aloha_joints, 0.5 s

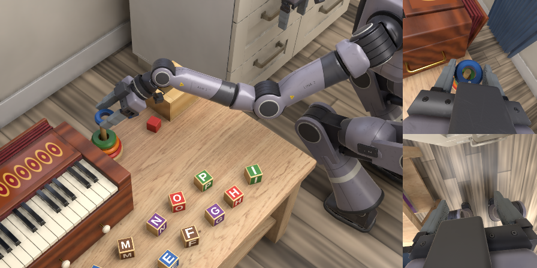R joints 88 4 -94 87 -92 86 -97, 402 30 146, 0 0 -100, 0 -100 0, 94. L joints 38 38 19 58 -4 -58 25, 524 743 159, 44 66 -61, 84 -54 2, 55. Torso joints 41. Camera -296 1362 1334, 39 -50 -78, -75 -66 5
[0.664, 0.667, 0.338, 1.004, -0.067, -1.019, 0.437, 0.59, 1.534, 0.072, -1.645, 1.522, -1.605, 1.492, -1.689, 1.00, 0.041]

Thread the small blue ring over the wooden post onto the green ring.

[0.671, 0.667, 0.334, 0.981, -0.070, -1.003, 0.438, 0.48, 1.534, 0.072, -1.645, 1.522, -1.605, 1.492, -1.689, 1.00, 0.041]
